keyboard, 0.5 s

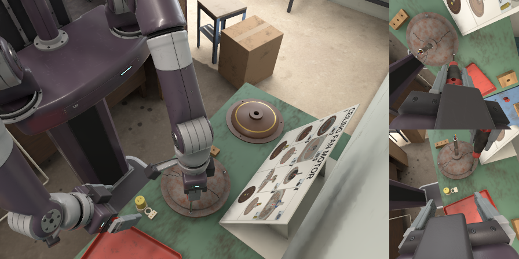R -174 659 274, 39 82 42, 73 0 -68, 94. L -5 663 319, 0 100 0, 12 0 -99, 33. Base. Camera 865, 0 80 60, 100 0 0

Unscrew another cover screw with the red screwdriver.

L> a3 w5 q42 x10
